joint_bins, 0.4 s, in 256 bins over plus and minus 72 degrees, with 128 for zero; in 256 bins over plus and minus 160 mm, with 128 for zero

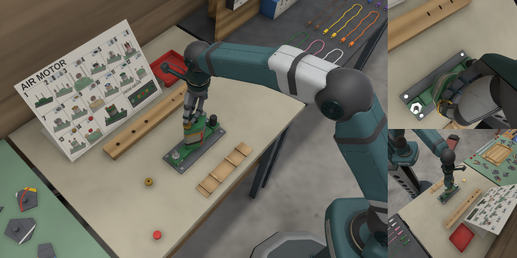R joints 42 35 78 67 80, 512 -357 169, 32 51 -80, -43 -68 -60, 6, tips 15 37 123, 21 57 125, 4 59 125. Torso joints 630. Base. Camera 514 238 964, -2 -58 -82, -100 3 0

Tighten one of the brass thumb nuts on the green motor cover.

124 120 142 122 215 5 128 128 128 128 128 128 129 127 128 128 128 128 128
